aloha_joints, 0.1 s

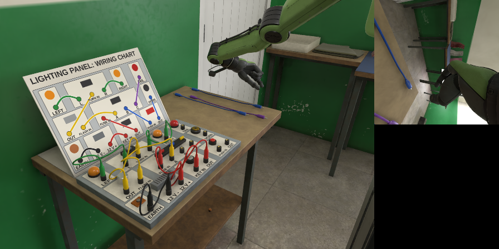R joints 24 46 24 -106 65, 173 -600 917, -63 49 -60, -60 -80 -1, 11, tips 15 28 125, 15 65 126, 6 43 75, -10 40 66. Torso joints 848. Camera 473 528 1332, 0 -88 -47, -100 0 1
[0.421, 0.795, 0.416, -1.858, 1.140, 0.12, 0.015, 0.028, 0.125, 0.015, 0.065, 0.126, 0.006, 0.043, 0.075, -0.010, 0.040, 0.066, 0.848]

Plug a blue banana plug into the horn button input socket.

[0.415, 0.801, 0.438, -1.882, 1.134, 0.12, 0.015, 0.028, 0.125, 0.015, 0.065, 0.126, 0.006, 0.043, 0.075, -0.010, 0.040, 0.066, 0.820]
